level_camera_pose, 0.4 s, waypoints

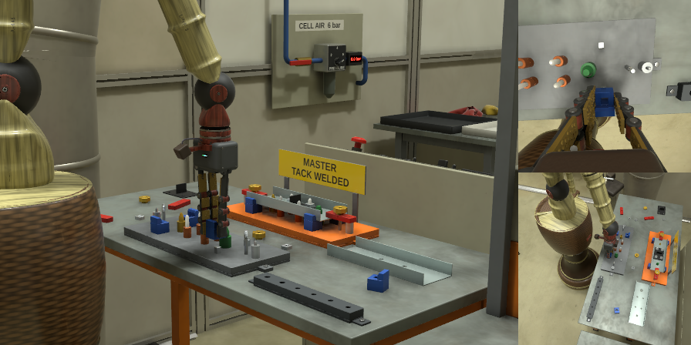R -89 454 1646, 0 100 0, 65 0 -76, 28. Base. Camera 530, 0 20 98, 100 0 0
R478613662500600500565500424028 B500500500

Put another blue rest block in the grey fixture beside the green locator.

R478616662500600499565499424020
